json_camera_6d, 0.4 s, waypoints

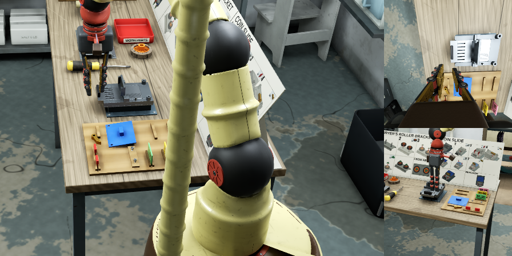R -273 -120 1804, -9 79 60, 97 -7 23, 24. Base. Camera 1113, 10 -80 -60
{"arm": {"position": [-0.273, -0.120, 1.804], "rotation": [-0.224, -0.608, 0.761, 0.970, -0.065, 0.234], "gripper": 0.024}, "base": [0.000, 0.000, 0.000]}

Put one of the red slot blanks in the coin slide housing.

{"arm": {"position": [-0.258, -0.001, 1.702], "rotation": [-0.227, -0.603, 0.765, 0.970, -0.066, 0.235], "gripper": 0.024}, "base": [0.000, 0.000, -0.001]}
